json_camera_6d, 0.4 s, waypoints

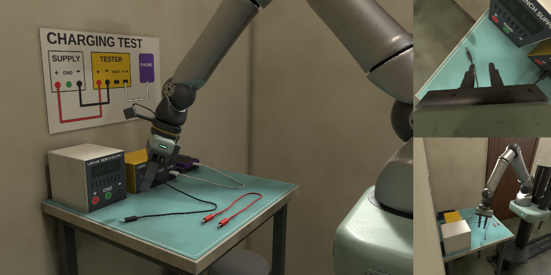R -142 107 814, -36 93 11, -21 -19 96, 28. Base. Camera 341, 0 -98 -20
{"arm": {"position": [-0.142, 0.107, 0.814], "rotation": [-0.909, -0.325, -0.261, -0.206, -0.194, 0.959], "gripper": 0.028}, "base": [0.000, 0.000, 0.000]}

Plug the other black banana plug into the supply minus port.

{"arm": {"position": [-0.156, 0.129, 0.783], "rotation": [-0.827, -0.334, -0.453, -0.415, -0.182, 0.891], "gripper": 0.028}, "base": [0.000, 0.000, 0.000]}
